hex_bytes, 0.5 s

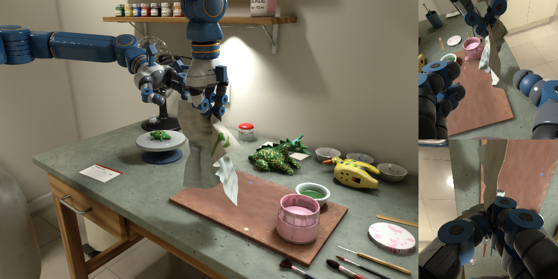R -5 204 689, 3 100 4, 63 -5 78, 0, tips 0 -4 115, 18 7 119, -18 9 120. L -99 194 797, 62 42 -66, -76 14 -63, 54, tips 0 39 116, 15 -38 117, -15 -38 117. Camera 491, 0 37 93, 100 1 0

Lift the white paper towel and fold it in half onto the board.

808801804800800800FF980080080080080080080080080081F7E69DF7E580A805BBD80078D7E480086D7E580086D7E5
